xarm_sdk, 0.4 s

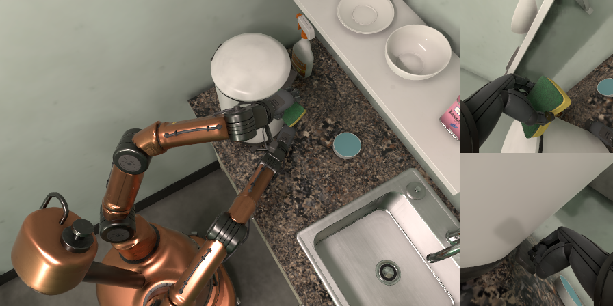R 699 221 51, 45 33 -83, 72 42 55, 0, tips 18 37 68, 14 41 105, 5 36 62, -9 34 56. L 633 145 409, 34 18 -92, -91 -17 -37, 47, tips 13 -8 104, 17 -68 105, 3 -68 105, -11 -65 102. Camera 327 -276 1354, 10 37 -92, 88 -47 -10
right.set_servo_cartesian([698.7, 220.5, 51.4, 146.4, -2.9, 122.0])
right.set_gripper_position(0)
right.move_thumb(18.1, 37.4, 68.0)
right.move_index(14.3, 40.8, 104.7)
right.move_middle(4.9, 36.3, 62.3)
right.move_ring(-8.7, 33.6, 55.6)
left.set_servo_cartesian([632.9, 144.6, 408.6, -158.3, 6.0, -76.8])
left.set_gripper_position(499)
left.move_thumb(13.3, -7.8, 104.3)
left.move_index(17.3, -67.9, 105.0)
left.move_middle(3.3, -67.7, 105.1)
left.move_ring(-10.9, -64.8, 102.2)

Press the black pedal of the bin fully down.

right.set_servo_cartesian([698.0, 219.9, 32.6, 146.6, -2.8, 122.0])
right.move_thumb(18.0, 37.4, 67.9)
right.move_index(14.3, 39.8, 104.7)
right.move_middle(4.8, 36.4, 63.0)
right.move_ring(-8.8, 33.3, 56.0)
left.set_servo_cartesian([632.9, 144.7, 408.5, -158.3, 6.0, -76.8])
left.set_gripper_position(350)
left.move_thumb(12.3, -13.3, 104.4)
left.move_index(17.4, -65.4, 104.8)
left.move_middle(3.4, -66.1, 104.4)
left.move_ring(-10.7, -63.0, 102.6)
